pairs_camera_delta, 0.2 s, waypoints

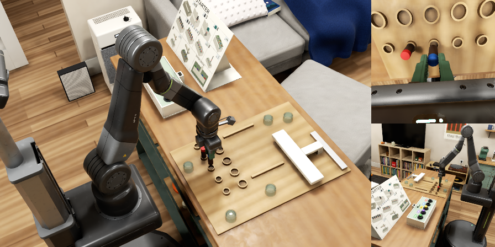R 89 110 1664, 9 65 75, 42 66 -62, 18. Base. Camera 1432, -8 -66 -75

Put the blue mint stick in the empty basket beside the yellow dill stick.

position x=-11 y=-39 z=-20 rotation rx=-0.1 ry=-0.1 rz=+0.1 grip=-18 | base forward=+0 left=+0 turn_left=+0.0
